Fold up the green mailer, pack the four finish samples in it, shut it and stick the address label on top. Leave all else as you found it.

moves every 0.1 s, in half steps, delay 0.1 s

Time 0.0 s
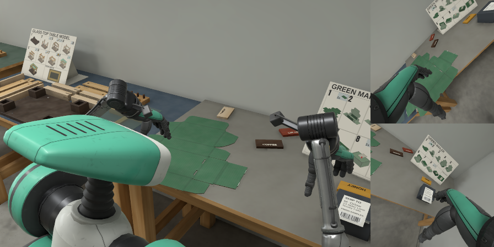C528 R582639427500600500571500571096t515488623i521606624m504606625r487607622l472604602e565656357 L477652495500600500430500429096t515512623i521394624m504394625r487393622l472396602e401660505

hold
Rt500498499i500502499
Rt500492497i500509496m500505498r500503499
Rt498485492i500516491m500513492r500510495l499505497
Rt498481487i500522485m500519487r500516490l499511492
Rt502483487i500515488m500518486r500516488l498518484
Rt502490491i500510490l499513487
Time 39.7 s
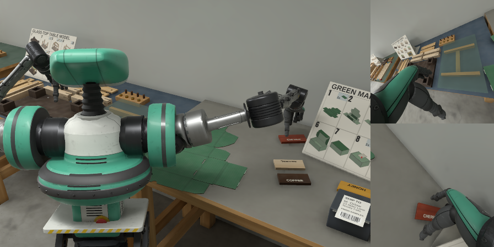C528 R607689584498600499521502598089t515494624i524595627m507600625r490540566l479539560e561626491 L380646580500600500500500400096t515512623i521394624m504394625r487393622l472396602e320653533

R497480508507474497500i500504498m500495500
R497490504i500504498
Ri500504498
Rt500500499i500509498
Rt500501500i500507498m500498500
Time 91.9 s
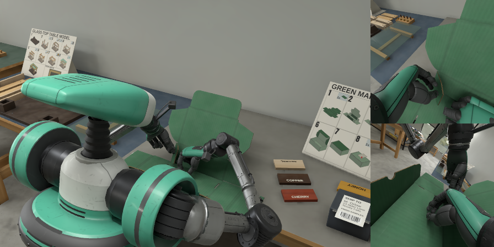C528 R500704524472596502419475554003t516538625i524556626m506556626r490540566l478539560e549681433 L491691544548588494531477408007t516465625i524443625m506443626r490460566l479461560e405688525

L538516500501492504500
L520510501502496502500
hold
L502502502500500500500
Rt499488503
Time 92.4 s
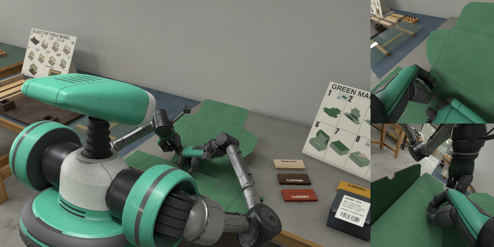C528 R500704524472596502419475554003t516538624i524556626m506556626r490540566l478539560e549681433 L497694544545589498537479410006t515464625i524443625m506443626r490460566l479461560e411688525

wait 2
Rt499487502
hold
L498500500
L486494502498508498500
L469486505497516495500
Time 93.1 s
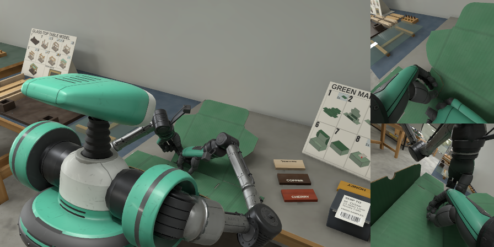C528 R500704524472596502419475554002t516539624i524556626m506556626r490540566l478539560e549681433 L496694544546589497535478409006t515464625i524443625m506443626r490460566l479461560e409688525

L447480513495528491500
L430478519496540489500t500501499i500498500m500498499
L428478520508554491500t500502499i500497500
L438478516523562494500t500501500i500498500m500498500e374474491
Rt498488502 L450476508543570497500t500505500i500495500m500495500
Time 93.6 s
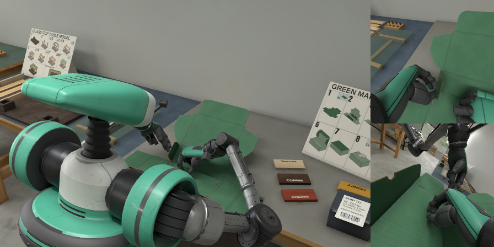C528 R500704524472596502419475554003t515538624i524556626m506556626r490540566l478539560e549681433 L480688547547586483496482402009t515465624i524441625m506441625r490460566l479461560e383686525

L458474499557576497500t500503500i500497500m500497500
L463474492565578499500t500508500i500493500m500492500
L463474490567578499500t500502500i500498500m500498500
L465480490557572499500t500507500i500494500m500494500
L467484492542566501500t500508500i500492500m500492500
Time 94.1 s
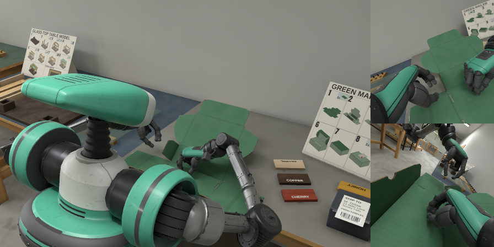C528 R500704524472596502419475554003t515538624i524556626m506556626r490540566l478539560e549681433 L470682546542591501435531430022t515471624i524435625m506435625r490460566l479461560e352668517

L469488493532562505500t500503500i500497500m500497500e444414472
Rt499489503 L468490495525562510500t500505500i500495500m500495500e471464479
L464494496518564515500t500505500i500495500m500495500e491496490
L459496493515570519500t500506500i500494500m500494500e503492505
L454496486512576522500t500505500i500495500m500495500e506474515
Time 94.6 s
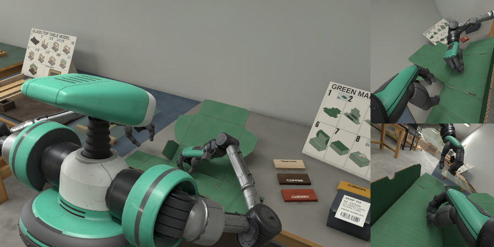C528 R500704524472596502419475554003t515538624i524556626m506556626r490540566l478539560e549681433 L460679543533594500407533485040t515480624i524425625m506425625r490460566l479461560e344656513

L446502471509570522500t500504500i500496500m500497500e501480508
L441506454507558519500i500497500m500496500e499520494
L436516434504544515500t501505500i500496500m500496500e497572471
L432522424502530511500i500496500m500495500e495598448
L432528422500520510500t500505500i500496500m500496500e491596432
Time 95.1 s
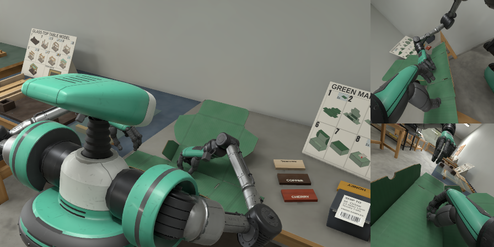C528 R500704524472596502419475554002t515538624i524556626m506556626r490540566l478539560e549681433 L445681530519598496407519532052t515487624i524419625m507419625r490460566l479461560e344666508

L438536425500516510500t500504500m500496500
L455554444501512508500t500505500i500496500m500496500
L473582467499508506500t500509500i500491500m500492500
L491588492497504506500t500513500i500486500m500487500
L504578511t500517499i500487500m500484500
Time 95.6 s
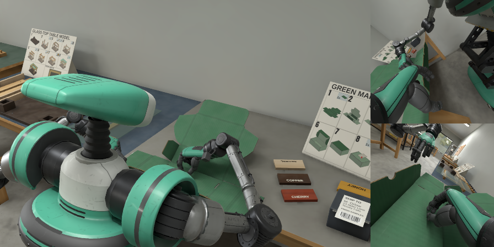C528 R500704524472596502419475554002t515538624i524556626m506556626r490540566l478539560e549681433 L435697518514599495410515541074t515497624i524409626m507409625r490460566l479461560e343681491

L515548533i500488499m500488500
L522514548
L531492558500500500500i500496500
L537488559m499499500
L544490552500502500500m499499500
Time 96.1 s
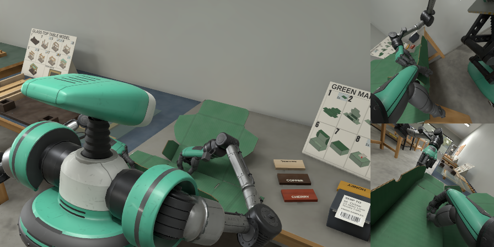C528 R500704524472596502419475554002t515538624i524556626m506556626r490540566l478539560e549681433 L441702529512599494410514541096t515510623i524396625m507397625r490460566l479461560e346676503

L552490541500504498500
L560490528500506498500m499498500
L565492511500508498500
L566492493500510498500m499498500
L563490478500512498500
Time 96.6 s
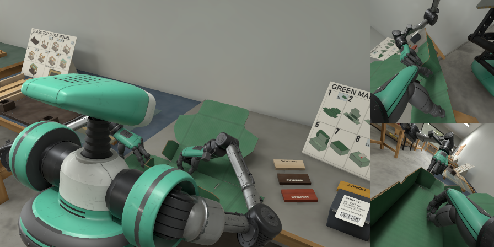C528 R500704524472596502419475554003t515538624i524556626m506556626r490540566l478539560e549681433 L456700534512599493413514547096t515510623i524396625m506397626r490460566l479461560e358676517

Rt498489503 L553492464500512500500
L543498452500512500500
L529504450500510500500m500501499
L517506458500506498500i500498499m500501500
Rt498488502 L506504475i500497499
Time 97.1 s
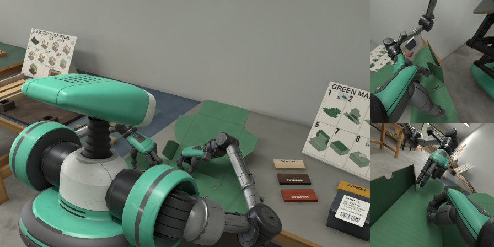C528 R500704524472596502419475554002t515539625i524556626m506556626r490540566l478539560e549681433 L465699523512599492418514555096t515510623i523398625m506396625r490460566l479461560e366681520

L502502490500502500500
hold
Rt498488502 Li501499500
Li501500500
Rt498487502
hold
Li501500500
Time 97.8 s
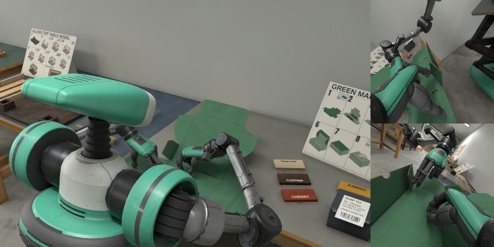C528 R500704524472596502419475554003t515538624i524556626m506556626r490540566l478539560e549681433 L465699522512599492418514556096t515510623i524396625m506396625r490460566l479461560e366682520

hold
L498500510500498500500
L492496525500496500500
L479492541500494500500
L465486553500492500500
L455476549
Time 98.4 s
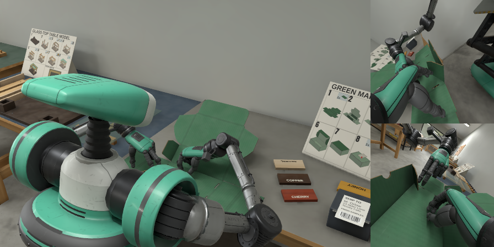C528 R500704524472596502419475554003t515538624i524556626m506556626r490540566l478539560e549681433 L461697529512599493416514552096t515510623i524397625m506396625r490460566l479461560e363679520

L452464534t500499501i500501500m500501500
L459448513t500500501i500499500m501500500
L470436499500498500500t500499501
L480438497497494493500t500496501i500500499
L486452500492488485500t500492502i499500500m500503500r500500499l500500499
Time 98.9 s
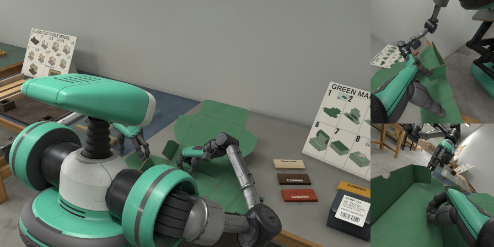C528 R500704524472596502419475554003t515538624i524556626m506556626r490540566l478539560e549681433 L452684533515599493415516550095t515508624i524399626m507397625r490460566l479461560e356672519

L488474508486478473500t500498500m500502500r499500500l501500500e473528457
Rt498488503 L487494518486466465500t500496500i500503499m500508500e482572428
L473514528486454465500t500493499i500507499m500512500e485594398
L452526534491444470500t500490500i500508499m500512500e487592370
L431542535494438477500t500490500i500509500m500512500r501500500e493582351
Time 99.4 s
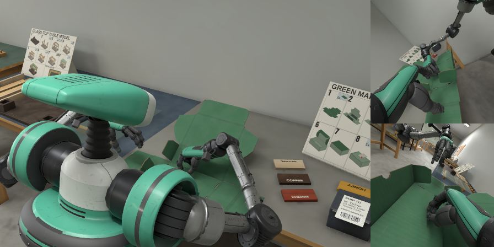C528 R500704524472596502419475554002t515539624i524556626m506556626r490540566l478539560e549681433 L446682538544590493412544517074t515498625i523408626m507409625r489460566l479461560e351688498

L421558533497438481500t500497500i500504500m500505500e502566342
L435580527500450490500t500497500i500504500m500505500
Rt498488502 L462596520501468496500t500498500i500503500
L496592510500484498500i500504500
L522572500t500497500i500504500
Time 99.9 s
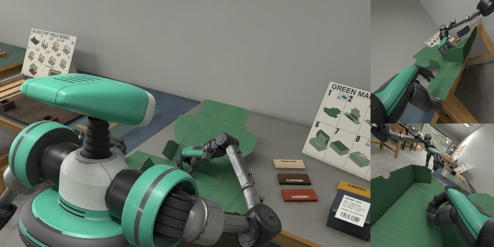C528 R500704524472596502419475554003t515538624i524556626m506556626r490540566l478539560e549681433 L434702544553584510417553484061t515492625i523415626m507417625r491460566l479461560e354699468

L541544495i501500500m500502500
L552518493t500491499i500503500m500506499r500500498l500500498
L552502493t500500499i500501500m500501500r499500500l499500500
L544498491t500493499i500506499m500504499r500500499l500500499
L530492493t500503500i500499499m500496500r500500501l500500501
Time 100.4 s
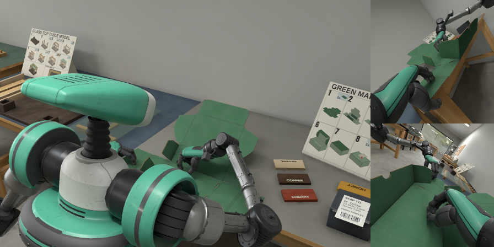C528 R500704524472596502419475554003t515538624i524556626m506556626r490540566l478539560e549681433 L445707542552585510417553484054t515488624i523419625m507420625r490460565l478461559e356701469

L514484498i500498500
L506466499500504500500t499504501
L507444497500510500500
L513426492500520502500
L523416486499528504500t499499500
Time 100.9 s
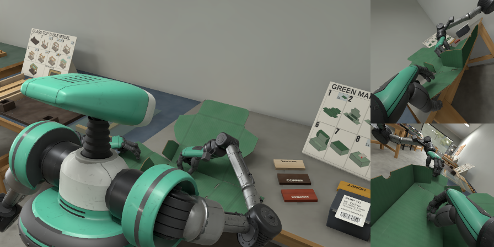C528 R500704524472596502419475554003t515538624i524556626m506556626r490540566l478539560e549681433 L448696540553585507416553490060t515492625i524417625m507417625r490460566l479461560e355700477

L538412478499536506500t499498500
L552414470499544508500t499497500
Rt499488502 L563424464500548512500
L568434459502546514500t500497499
L572448457504542515500
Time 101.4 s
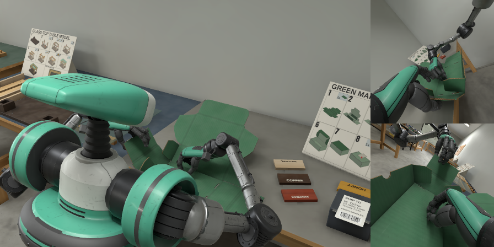C528 R500704524472596502419475554003t515538624i524556626m506556626r490540566l478539560e549681433 L461676531544589489414545522059t514491625i523417625m507417625r490460566l479461560e359688508

L576462456502538511500
L569476461503530509500t500497500
L556488469501520506500
Rt498489503 L536494482502510502500
L515498492
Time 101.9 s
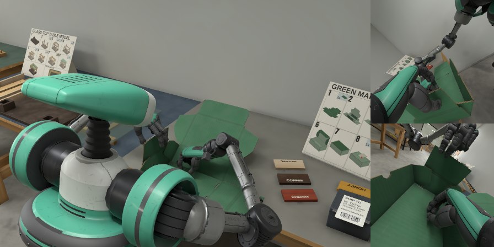C528 R500704524472596502419475554003t515538624i524556626m506556626r490540566l478539560e549681433 L475671522533593483418537543057t515489624i523417625m507417625r490460566l479461560e375682525

Lt500498500
hold
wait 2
L502500500t501498501
L497500504500502500500
L479500515498502500500
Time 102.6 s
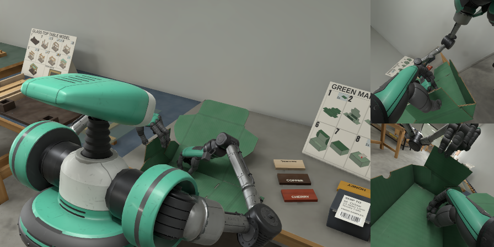C528 R500704524472596502419475554002t515538624i524556626m506556626r490540566l478539560e549681433 L476670521533593483418538543057t515489625i523417625m507417625r490460566l479461560e376682525

L456500533496504497500t501500500i500503500m500503500
L424500554497506495500t500498499i500501500m500501500
L403500569495508493500t500493499i500503500m500503500r500500498l500500498
L400500574495508493500t500492499i500503500m500503500r500500497
R500514498 L420500568498506498500t500490499i500506499m500505499l501500497
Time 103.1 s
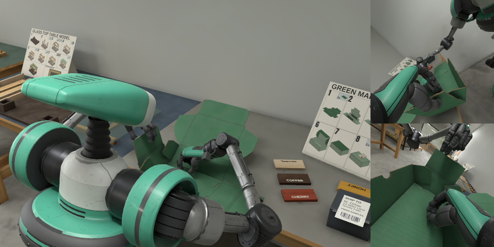C528 R500704524472596502419475554002t515539624i524556626m506556626r490540566l478539560e549681433 L459670533537590479422543546051t515485624i523419625m507419625r490460565l478461559e365681519

R507502495 L480494535506504511500t500490499i500507499m500506499r500500497l501499497
R516482490 L545492499514502525500t500490499i500507499m500507499r500500497
R532452481t499489502 L590500471516500527500t500503501i500500501m500500501r500500503l500500503
R543426473t501500500 L607512453513500520500t500501501i500504501m500504501
R552416466t501508499 L613520444510500512500t500500501m500508501
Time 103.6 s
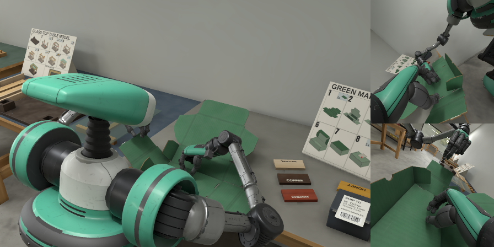C528 R504697521472596502420476554013t513528626i524556626m506556626r490540566l478539560e552678430 L464670536524596485418528550035t515476624i524426625m507426625r491460563l479461557e375677528

R557416463498502502500t501509498 L613526442509500506500t500494500i500507500m500511500
R565424464495514505500 L604538447510500502500t500496500i500506500m500507500
R570438467490528509500t501503499 L593548453508498499500t500496500i500505500m500505500
R573460474484546513500e528474440 L571562463507498497500t500497500i500506500m500505500
R573478478477562516500 L547576475t500497500i500506500
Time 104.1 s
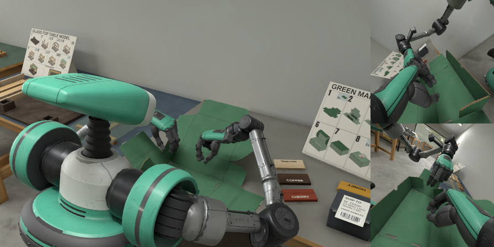C528 R520678512468595502429475566004t515537625i524556626m506556626r490540566l478539560e559671419 L489679523519598492417520552021t515471624i523435626m507437625r490460566l479461559e392681530

R574492480472574520500 L524588488t500496500i500505500
R574498480472582522500 L511588498t500496500
R574502480472584524500 L502578500t500496499i500503499m500503499
R574502480472584524500 L500564502t500499500i500501500m499500500
R574502482470584523500 L500544502
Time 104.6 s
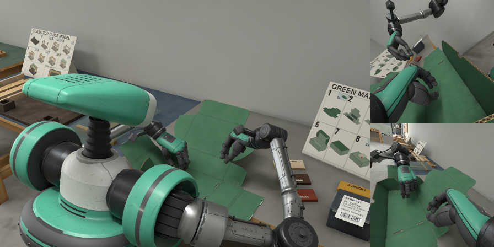C528 R539676507453588507493488599004t515537625i524556626m506556626r490540566l478539560e562664399 L494700521520598493417521552009t516466624i524441625m507442625r490460566l479461559e390689525

R572502484470584521500 L500528500i500499500
R563502484474576520500 L498514500
R555502485479564517500 Lt499501501m501500500
R540502491484546511500 L502512498
R525500494488528508500
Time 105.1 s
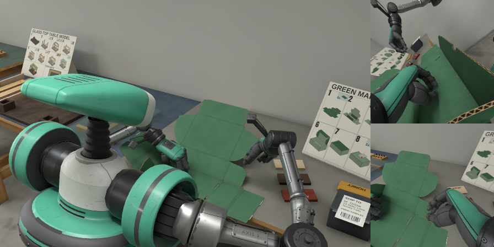C528 R555677503447582522555513583004t515537625i524556626m506556626r490540566l478539560e563658390 L494704522521598494417521552008t515463623i524441625m506441625r490460566l479461559e389689524

R512500498495512503500 Lt499504501
R506500501498504502500 Lt499504501
Lt499505501
R500502502500500500500
hold
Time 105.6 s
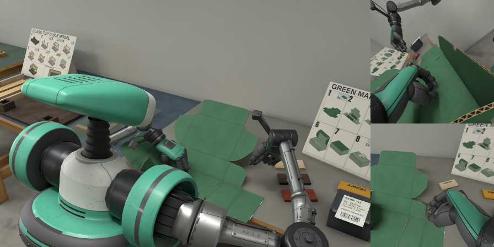C528 R557676503447581524562518577004t515537625i524556626m506556626r490540566l478539560e563657390 L494704522520598494417521552009t515464624i524441625m507441625r490460566l479461559e389689524

Lt499505502
R502504502
R506520511495500507500 Lt499506502
R510540522489498514500e503516533
R518564536484498524500
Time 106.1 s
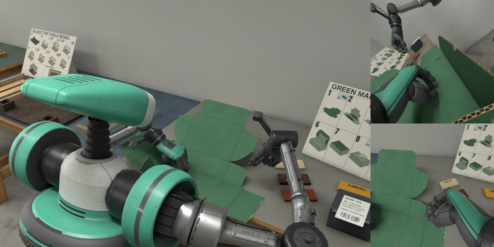C528 R557680504443579521560523576004t515537625i524556626m506556626r490540566l478539560e563659393 L494703521521598494417521552009t515464624i524440625m507441625r490460566l479461559e389689524

R525582547479498529500 Lt500507501
R526596551476496533500
R522592552479496531500
R505568543484498522500 Lt499507502
R488540534490500511500
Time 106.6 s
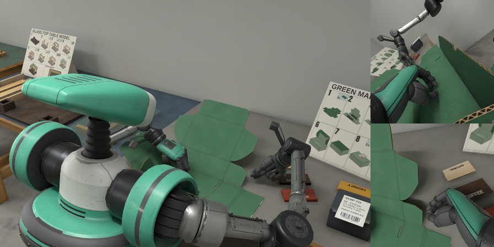C528 R562701516423564506548551572004t515537625i524556626m506556626r490540566l478539560e561669415 L494704522520598494417521552010t516465624i524440625m507441625r490460566l479461559e389689524

R475516526495502503500
R468502519498504500500
R463490504495514493500m500501500 Lt499508502
R458478487492524487500t500499500i500501500m500502500
R454468474489534482500m500501500
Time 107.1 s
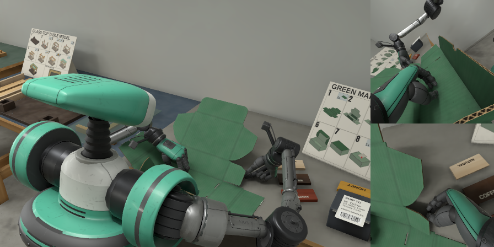C528 R553701518426567510556552564003t515538624i524556626m506556625r490540566l478539560e561669414 L494703522521598494417521552010t515465624i524440625m507441625r490460566l479461559e389689524

R450464473485540479500
R448460483483544479500t500498500
R446462493484544477500e504478523 Lt499508501
R442468504484544477500e500482551
R441476514484544477500e491488576
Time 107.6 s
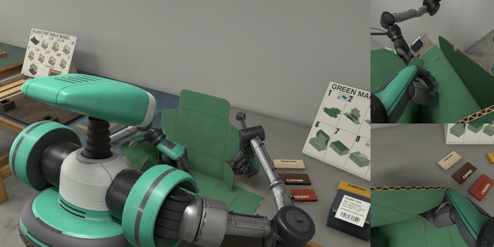C528 R541692515448582525584545530003t515539624i524557626m506557625r490540566l478539560e562664414 L494703521521598494417521552010t515466624i524440625m507441625r490460566l479461559e389689524

R441486527485540479500t500496501e483494590
R439498538487532484500
R443512547488526486500t499491503
R457522550490520488500t500491503 Lt502502501
R471524542493514491500t501497501 Lt503502501
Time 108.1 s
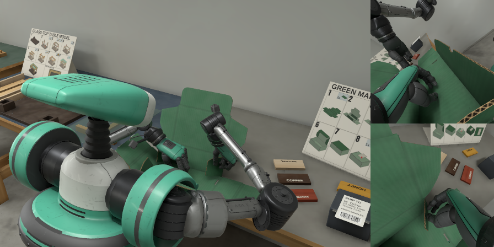C528 R528692524468590529594533501008t515534625i524558626m506557625r490540566l478539560e556664436 L494703522521598494417521552013t512469624i524440625m507441625r490460566l479461559e389689524

R483522530495510495500t500502500 Lt504502501
R493514517t500503499i500499499
R499506508t500503499i500499499 Lt505501501
hold
hold
Lt506500501
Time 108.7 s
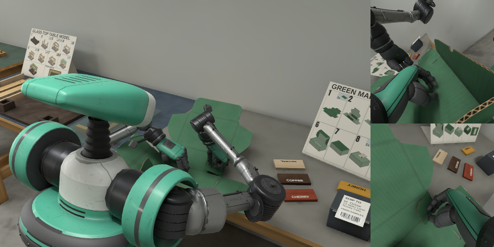C528 R526695528471592528595531496005t515537624i523556625m506557625r490540566l478539560e553664442 L494703522521598494417520552013t513468625i524440625m507441625r490460566l479461559e389689524

Ri501500501
Lt506499501
Lt507499501
hold
Lt507499500
R502502500i499501500 Lt507498500
R504502501
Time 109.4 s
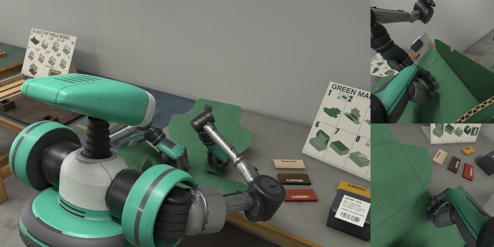C528 R526695528471592528595531496004t515537624i524556626m506557625r490540566l478539560e553664442 L494703522521598494417520552012t514467625i524440625m507441625r490460566l479461559e389689524

hold
Lt507498499
Lt508498499
hold
R506496501502492502500i501502500 Lt507498500
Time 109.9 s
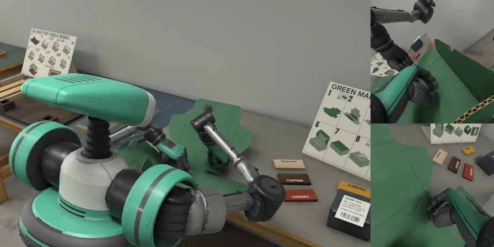C528 R526696528471592528595531496004t515537624i523556625m506557625r490540566l478539560e553664441 L494704522520598494417520552009t516465624i524440625m507441625r490460566l479461559e389689524

R516484499503480507500
R532474491506466511500t500499500i501502500
R548470482510452514500
R551474472515442507500t500497500i500504501m500502500e539488413 Lt505501500
R547478463523436494500t500498500i500502500 Lt505501501
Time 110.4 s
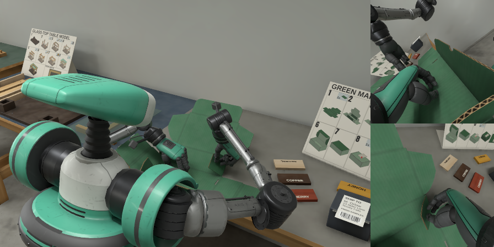C528 R534690524456587522588537529007t515536624i524559625m506557625r490540566l478539560e560662428 L494704522521598494417521552008t517464624i524440625m507441625r490460566l479461559e389689524

R532478455532434477500t500495500i500504500m500506500 Lt504502501
R515476450539430460500 Lt503503501
R505476448545426449500t500495500i500504500m500505500 Lt503504501
R500478449545426447500t500495500i500504500m500505500
R500478449543426448500t500495500i500504500 Lt502505502
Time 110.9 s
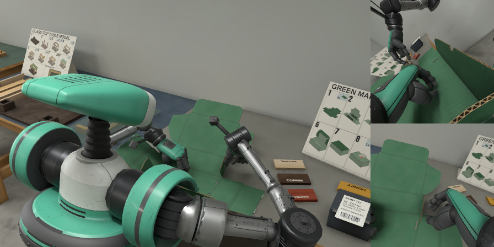C528 R539684512474592529556490583020t515529624i524564625m506565625r490540566l478539560e564659398 L494704522521598494417521552008t517463624i524440625m507441625r490460566l479461559e389689524

R502482450538424454500t500493500i500507500m500507500 Lt502505502
R506486452527426462500t500497500i500504500m500503500 Lt502506502
R511490459513434472500t500493500i500508500m500507500 Lt502506502
R512494466504438478500t500499500i500502500m500502500 Lt501507501
R512494464495434479500t500495500i500505500m500505500
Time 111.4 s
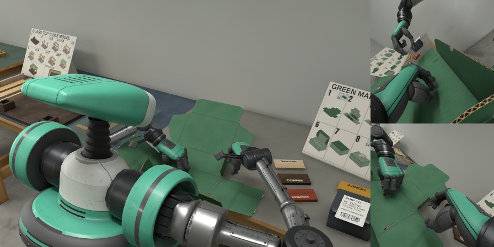C528 R540680500484593534490464593036t515522624i524573625m506573625r490540566l478539560e560649378 L494704522521598494417521552008t516464624i524440625m507441625r490460566l479461559e389689524

R511494457490426478500t500499500i499500500m500501500
R503498448487426482500t500494500i500505500m500506500 Lt501508502
R492504438486434486500t500499500i500501500m500502500
R478514423488448488500t500494500i500505500m500505500
R468522411489464490500t500499500i500501500m500501500 Lt500508502
